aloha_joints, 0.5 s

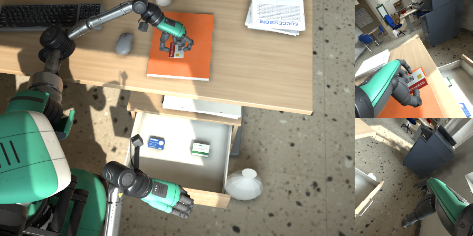R joints 113 15 -56 102 55 -115 68, 556 14 556, 0 0 -100, 100 0 0, 96, tips 15 -12 123, 21 106 124, 4 106 125, -13 107 122, -28 104 102. L joints 146 108 -97 93 100 -72 -4, 487 573 470, 12 -24 -96, -99 -12 -9, 30, tips 16 -16 108, 16 -79 108, 6 -44 64, -10 -42 58, -22 -41 52. Torso joints 55. Camera 635 -255 1577, -8 45 -89, 99 16 -1
[2.541, 1.887, -1.695, 1.621, 1.750, -1.265, -0.077, 0.32, 0.016, -0.016, 0.108, 0.016, -0.079, 0.108, 0.006, -0.044, 0.064, -0.010, -0.042, 0.058, -0.022, -0.041, 0.052, 1.978, 0.261, -0.975, 1.785, 0.958, -2.012, 1.181, 1.00, 0.015, -0.012, 0.123, 0.021, 0.106, 0.124, 0.004, 0.106, 0.125, -0.013, 0.107, 0.122, -0.028, 0.104, 0.102, 0.055]

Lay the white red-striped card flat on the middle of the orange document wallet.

[2.509, 1.720, -1.773, 1.113, 1.866, -1.311, -0.403, 0.16, 0.016, -0.021, 0.106, 0.017, -0.073, 0.106, 0.006, -0.044, 0.064, -0.010, -0.041, 0.058, -0.021, -0.040, 0.053, 1.974, 0.263, -0.976, 1.787, 0.958, -2.011, 1.182, 1.00, 0.015, -0.012, 0.123, 0.021, 0.106, 0.124, 0.004, 0.106, 0.125, -0.013, 0.107, 0.122, -0.028, 0.104, 0.102, 0.055]
